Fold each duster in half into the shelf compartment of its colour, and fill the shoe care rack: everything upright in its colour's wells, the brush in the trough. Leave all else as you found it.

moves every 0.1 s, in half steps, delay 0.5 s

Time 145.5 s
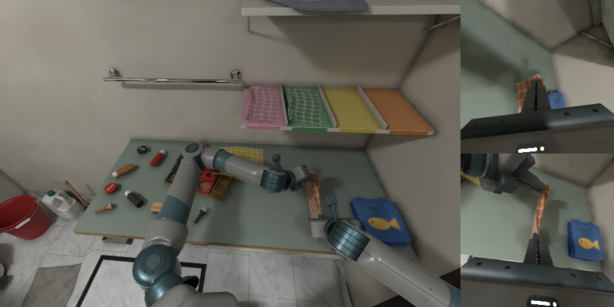C545 R578676342520577561598481491003e624630241 L581676388573551545560420494003e461654402

R498468487497500485500 L499466484500500493500
R501476490500500488500 L500476488501500494500
R500486493 L500484493
L499492496
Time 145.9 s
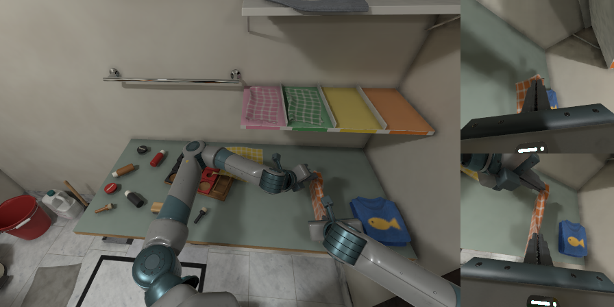C545 R578668338529574560595469492003e621622241 L582668385576548545556417495003e462652402

hold
hold
R499498498
hold
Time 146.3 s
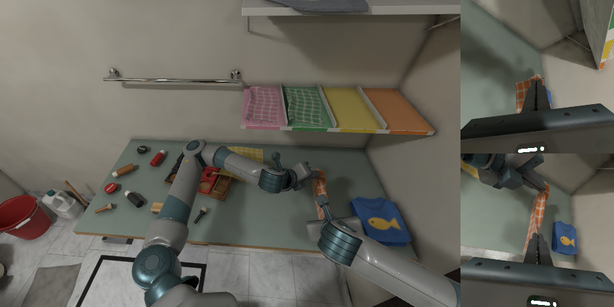C545 R578664336535572560592462492003e619617241 L582664383577545544553415495003e463651402

hold
hold
L500498500
R500498500
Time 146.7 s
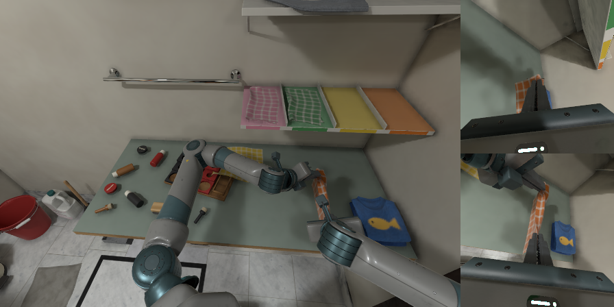C545 R578663336535572560592462492003e619617241 L582663383577545545552415495003e463651402

hold
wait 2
R498498497
hold
hold
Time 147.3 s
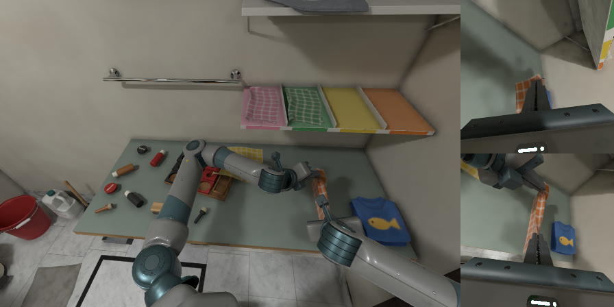C545 R578663337535572560592462492003e619617241 L582663383577545545552415495003e463651402

R499498498
R499496498 L499494498
R499490498e502494499 L499488498e497488499
R499480498e502484499 L499478498e498480501
R501470497e502474499 L499468498e498470501
R501460497e502464499 L498460497e500464500
R501452497e502458499 L501452497e500456500
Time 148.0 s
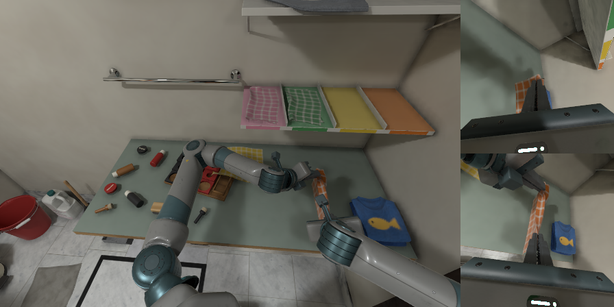C545 R578663337535572560592462492003e619617241 L582664383577545545553415495003e463651402

R499442498e500452500 L501442497e502452499
R498442497e500452500 L501442497e502452499
R499442498e500452500 L498442497e502452499
R499450498e502456499 L498450497e500454500
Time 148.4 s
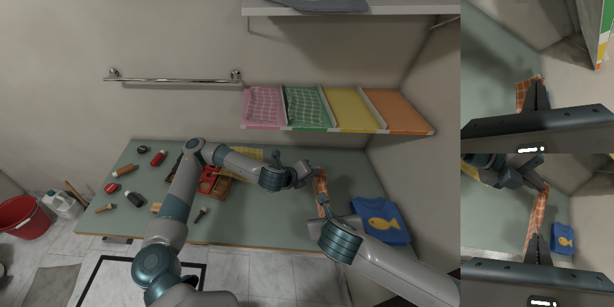C545 R578660337535572560592462492003e619612241 L582660383577545545552415495003e463646402

R501454497e503458501 L499452498e500458500
R501450497e503454501 L501450497e500454500
R501446497e503450501 L501446497e500450500
R499440498e500446500 L499440496e500446500
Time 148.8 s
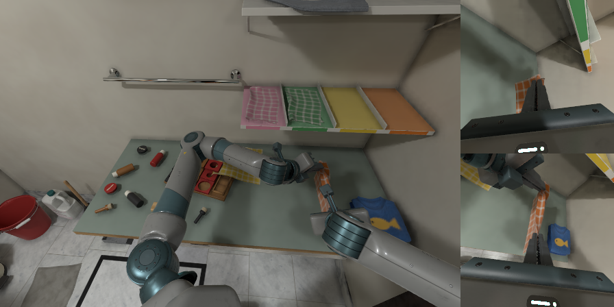C545 R578651337535572560592462492003e619604241 L582651383577545544552415495003e463637402

R498446497e500452500 L498446497e500452500
R498448497e500456500 L499448498e500456500
R499454498e503460501 L499454498e500460500
R499454498e503458501 L501454497e500458500
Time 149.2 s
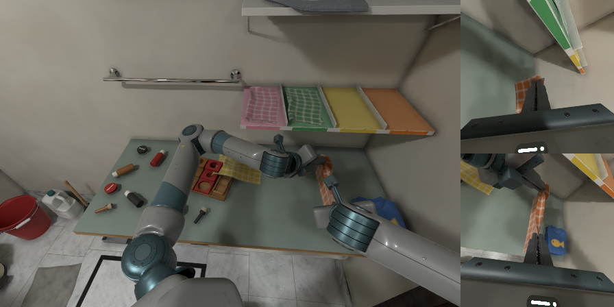C545 R578642337535572560592462492003e619595241 L582642383577545544552415495003e463629402

R501454497e503458501 L501452497e500456500
R499452496e503456501 L501450497e500454500
R499446496e502452499 L498446497e500452500
R499446498e502452499 L498446497e500452500
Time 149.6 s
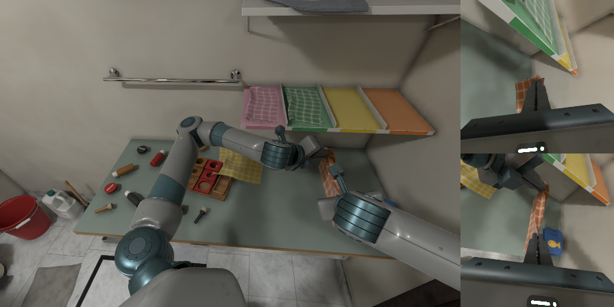C545 R578633337535572560592462492003e619586241 L582633383577545545552415495003e463620402

R499446498e500454500 L498446497e500454500
R499452498e501458502 L499452498e500456500
R499454498e503458501 L501454497e500458500
R499454498e503458501 L501454497e500456500
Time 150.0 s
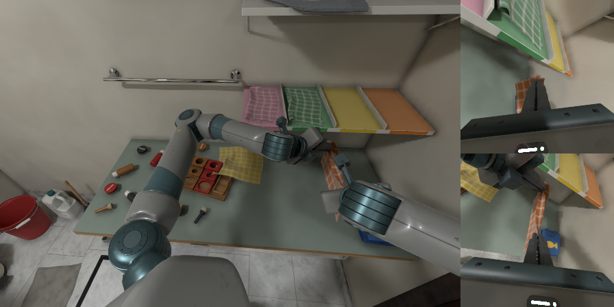C545 R578625337535572560592462492003e619578241 L582625383577545544552415495003e463612402

R499454496e503458501 L501452497e500456500
R499446496e502454499 L499446496e500452500
R499448496e502454499 L498446497e500454500
R499448498e502454499 L498448497e500454500
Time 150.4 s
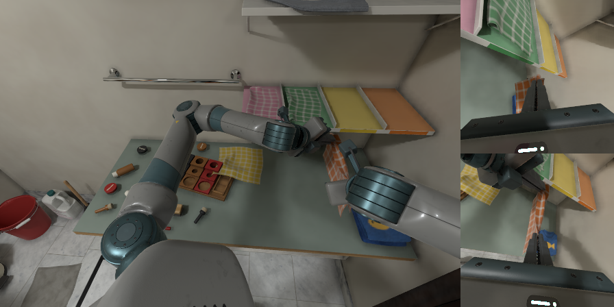C545 R578617337535572560592462492003e619570241 L582617383577545545552415495003e463604402

R499454498e503458501 L499452498e500458500
R499452498e503456501 L501452497e500456500
R499448498e503454501 L501448497e502454499
R498446497e503452501 L499446496e502452499
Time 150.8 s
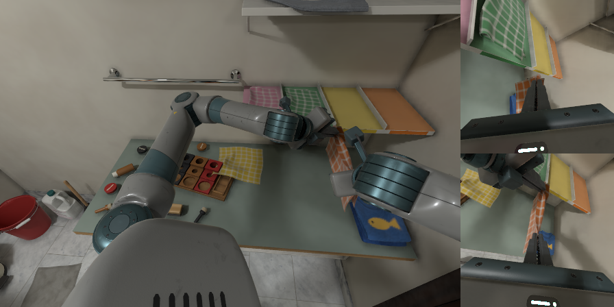C545 R578609337535572560592462492003e619562241 L582609383577545544552415495003e463595402

R499446496e503452501 L498446497e500452500
R499448496e503452501 L498448497e500452500
R501454497e503454501 L499454498e498454501
R499462498e504462502 L501462497e500460500
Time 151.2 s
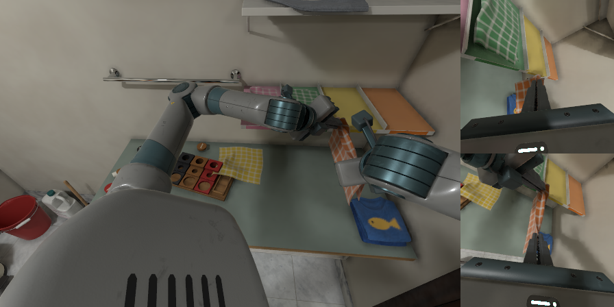C545 R578601337535572560592462492003e619553241 L582600383577545544552415495003e463587402

R498472497e503474501 L501470497e501472502
R498482497
hold
hold
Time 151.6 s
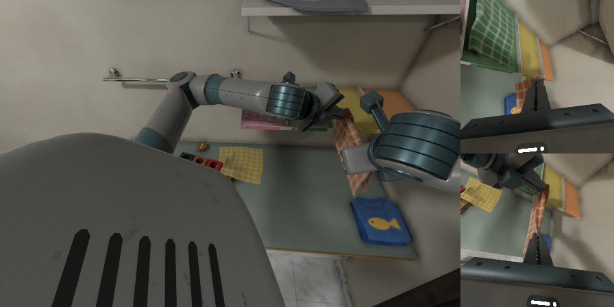C545 R578592337535572560592462492003e619544241 L582592383577545544552415495003e463578402

hold
hold
B501501499
B507506492
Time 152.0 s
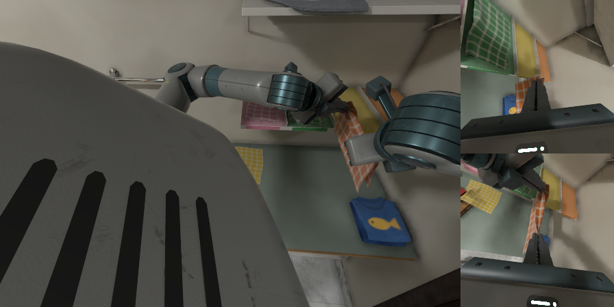C545 R578588337535572560592462492003e619541241 L582588383577545544553415495003e463574402

L499496498 B519515479
B531524466
B537529459
B537529459
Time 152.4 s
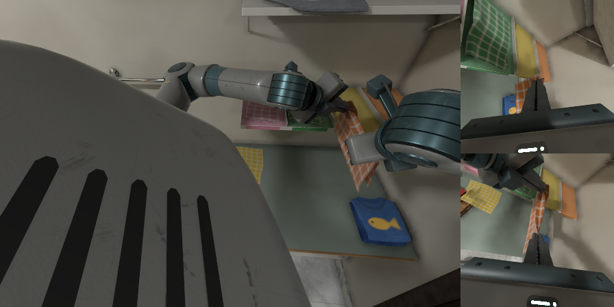C545 R578587337535572560592462492003e619541241 L582587383577545544552415495003e463574402

B531524466
B519515479
B507505492
hold
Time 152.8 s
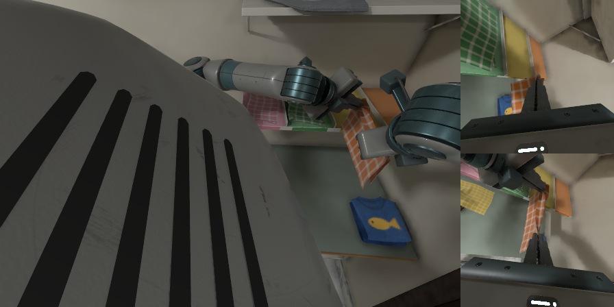C545 R590587341540572556591462484003e622541242 L598587387581545537552415490003e481575416

hold
hold
hold
hold
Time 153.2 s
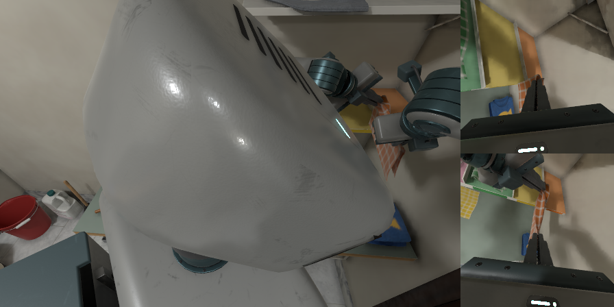C545 R600588345544573553590462477003e624540243 L610588391583545531551415487003e496574427

hold
hold
hold
hold
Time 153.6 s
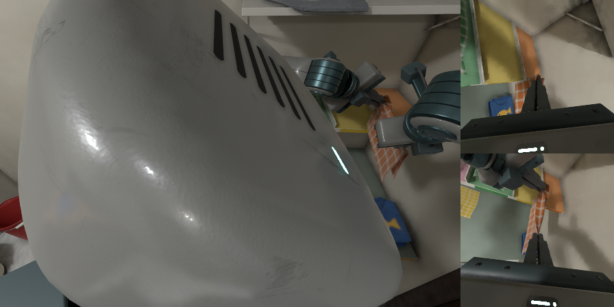C545 R599587344544572553590462477003e624541243 L610587389583545532551415487003e495574426

hold
hold
hold
hold
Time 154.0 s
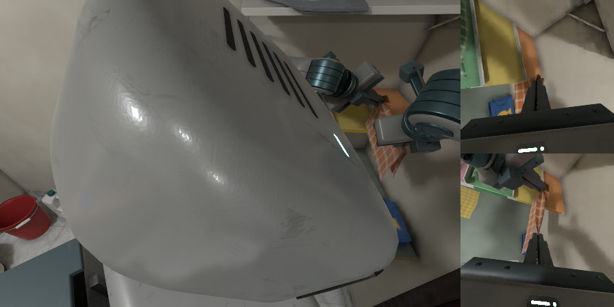C545 R599587344544572553590462477003e624540243 L609587389583545532551415487003e495574427

hold
hold
hold
R506498501 L504498502
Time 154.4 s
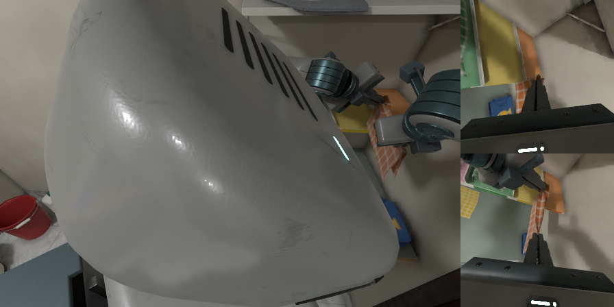C545 R599587344544572553590462477003e624541243 L610587389583545532551415487003e495574427

R515498505499498496500 L511496505500498500500
R528496510500498493500 L524496511501496497500
R540496517499496491500 L534496516501496497500
R552496521500494488500 L543496522499494496500
R559496524498494487500 L548496526499494496500
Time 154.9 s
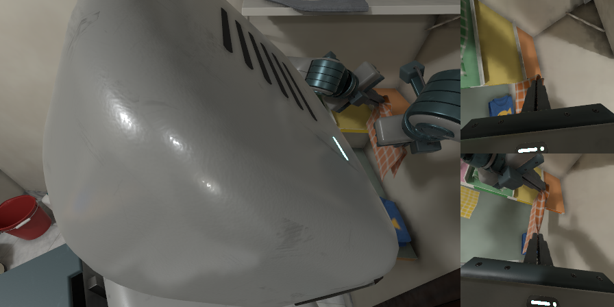C545 R599587344544572553590462477003e624541243 L610587389583545532551415487003e495574427

R561494527498494487500 L552494528499494496500e530502487
R562492529498494487500e505512497 L553494530499494496500
R562494529498494487500e507510496 L551494531499492496500
R561492527499492484500 L550492529499492496500
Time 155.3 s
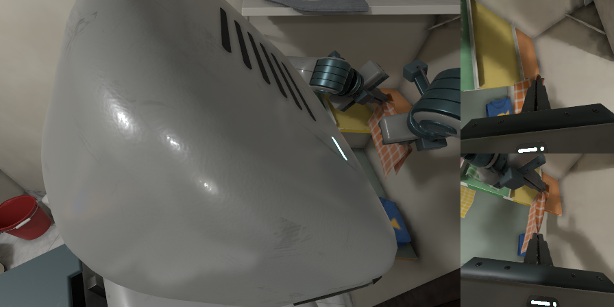C545 R605587347546571554588458480003e625542243 L615587393583544534551415488003e498575426

R561498524499492484500 L550500529499492496500
R564496525500494486500 L552498528501494494500
R564494528498494487500 L551496531501494494500
R561494527498494487500 L551494531501494494500
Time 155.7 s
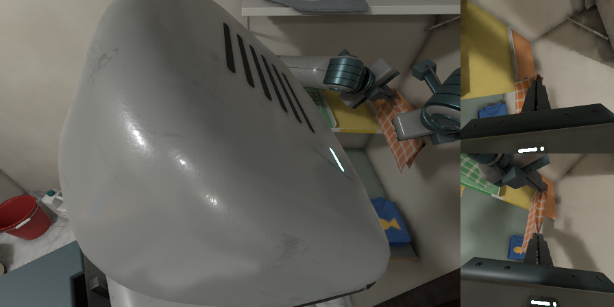C545 R616586353549568555586451484003e625544242 L625586398583543537549413491003e503575424

R558494529497492485500 L551494531499492496500
R558496529500494486500e501510509 L550494532499492496500
R555496533498494487500 L548492533499494496500
R553498537500496488500 L545494540
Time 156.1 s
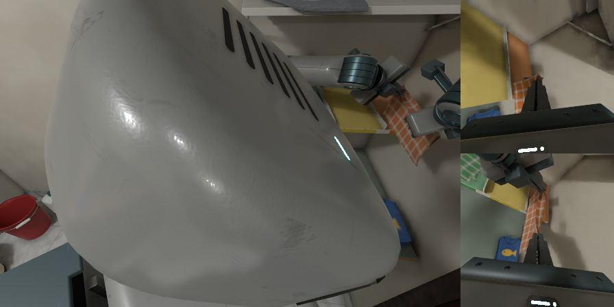C545 R628586357552564556582444488003e626546242 L634586404582541540547412493003e508576421

R544496545499496491500 L541494545501498497500e522500486
R537498550500498493500 L537498550501498497500e519500490
R535496553500500493500e495506529 L535498553e515500490
R535498553500500493500e489516553 L534502555e516502492
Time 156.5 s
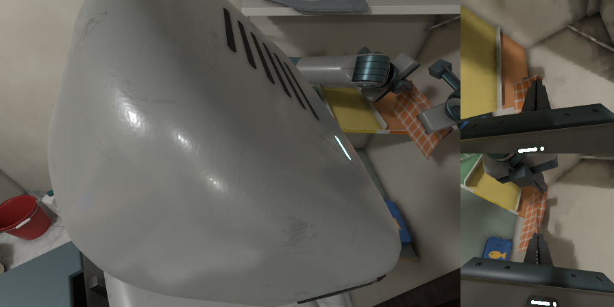C545 R638586363555561557578438492003e626547243 L643586410581540543546411495003e514577418

R536500555500500493500e487520554 L533502557
R535502556501500494500e486520555 L535502556501500497500
R535500556501500494500 L535500556
R534502555501500494500 L534500555
